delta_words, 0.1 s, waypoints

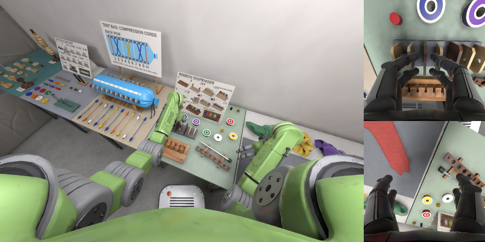R 385 656 201, 0 100 0, -100 0 0, 126, tips 18 -74 147, 18 74 147, -18 74 147, -18 -74 147. L -36 748 455, 0 100 -1, 93 0 -38, 22, tips 18 19 147, 18 -19 146, -18 -19 146, -18 19 146. Base. Head 0 57. Camera 822, 0 84 54, 100 0 0

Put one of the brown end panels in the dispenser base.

R right 1 tipaway 0 L down 6 tipaway 0 open 1t500500500i500500500m500500500r500500500 B500500500 E499500
